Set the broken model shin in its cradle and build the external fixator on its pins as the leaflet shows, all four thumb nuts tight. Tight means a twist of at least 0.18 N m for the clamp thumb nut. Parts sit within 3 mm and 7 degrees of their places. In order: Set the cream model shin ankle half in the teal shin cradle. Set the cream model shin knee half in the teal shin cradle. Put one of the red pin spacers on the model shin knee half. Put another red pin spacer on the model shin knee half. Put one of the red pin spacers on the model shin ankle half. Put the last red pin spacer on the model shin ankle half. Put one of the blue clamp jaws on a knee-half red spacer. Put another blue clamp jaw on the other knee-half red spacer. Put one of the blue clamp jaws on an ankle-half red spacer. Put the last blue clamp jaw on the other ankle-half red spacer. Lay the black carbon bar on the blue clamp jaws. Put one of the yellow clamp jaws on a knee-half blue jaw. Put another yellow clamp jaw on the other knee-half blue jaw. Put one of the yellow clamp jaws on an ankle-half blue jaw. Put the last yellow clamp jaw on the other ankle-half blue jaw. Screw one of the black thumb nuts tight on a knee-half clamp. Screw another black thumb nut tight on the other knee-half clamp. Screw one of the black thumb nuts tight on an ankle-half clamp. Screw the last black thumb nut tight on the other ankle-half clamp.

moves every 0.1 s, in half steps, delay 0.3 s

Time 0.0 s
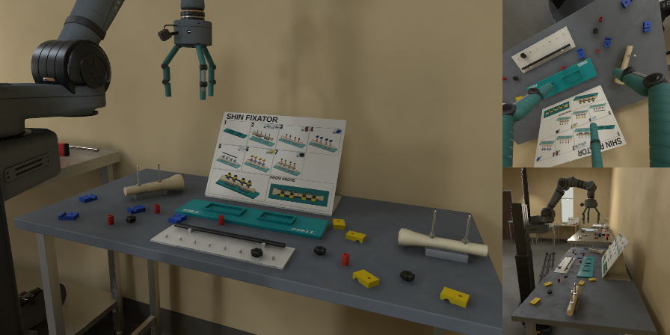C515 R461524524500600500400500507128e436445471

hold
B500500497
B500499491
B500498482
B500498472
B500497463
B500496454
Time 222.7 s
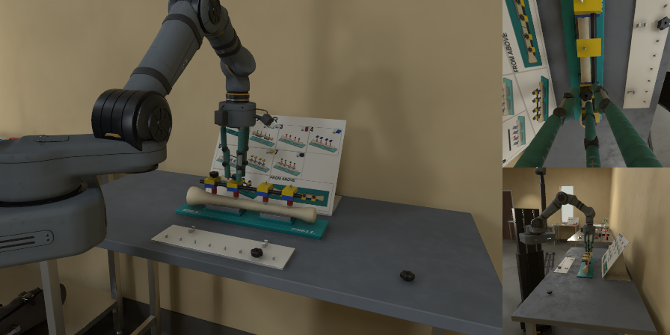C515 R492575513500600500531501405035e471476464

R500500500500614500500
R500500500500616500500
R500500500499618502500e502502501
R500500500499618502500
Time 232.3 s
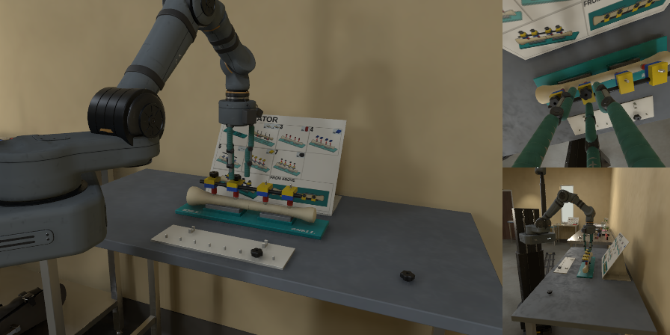C515 R492572513500600500600500505042e468471467

R571496436500470500500
R584498426500454500500
R590500419501438498500
R593502418499428497500
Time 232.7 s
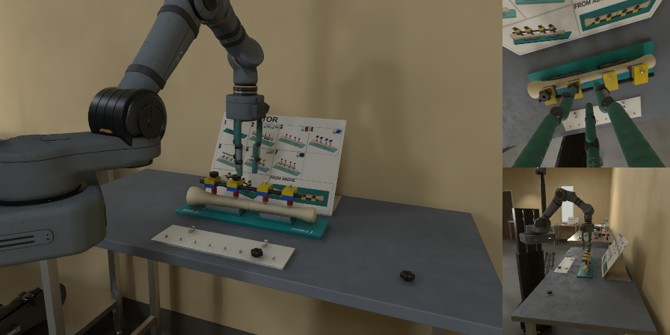C515 R502570504500600500599500517042e472469460

R593504416499426497500
R596506415499424497500
R595506417499424497500
R595510417499424497500
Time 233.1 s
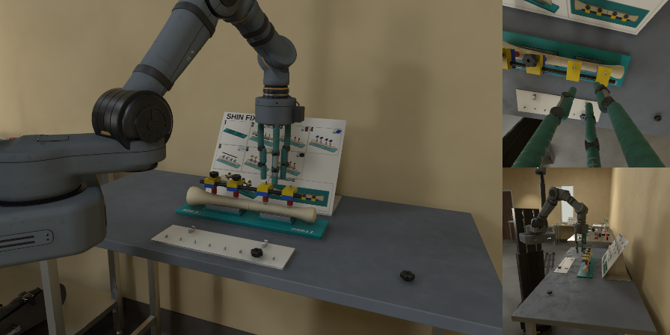C515 R522570486501600501578499563042e483470448

R596512415499422497500
R593514416498424495500
R593514418498424495500
R595518417497422497500
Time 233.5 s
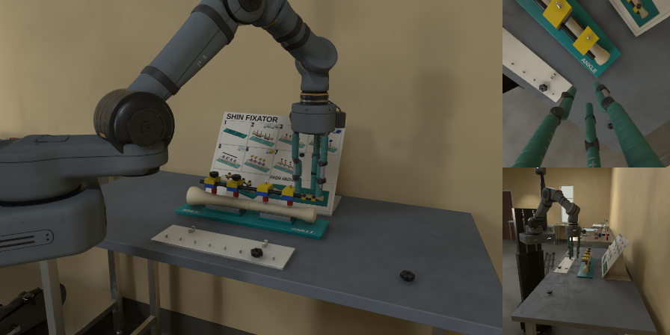C515 R542572468502600501530499595042e496475437

R595522417497424497500
R594530419498424495500
R591536422498426495500
R579544432497440497500
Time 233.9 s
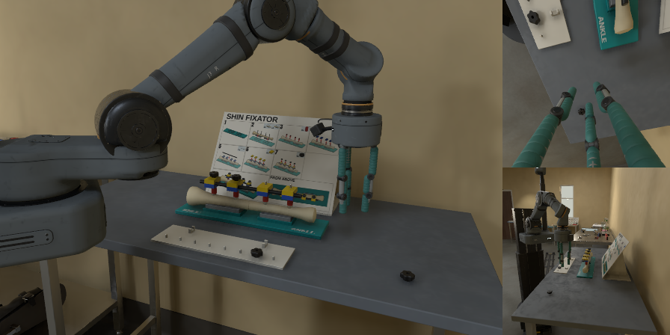C515 R563576450504600501474500596042e508484428

R566550445497458497500
R544550465499474497500
R525542483501488498500
R512528496499496497500
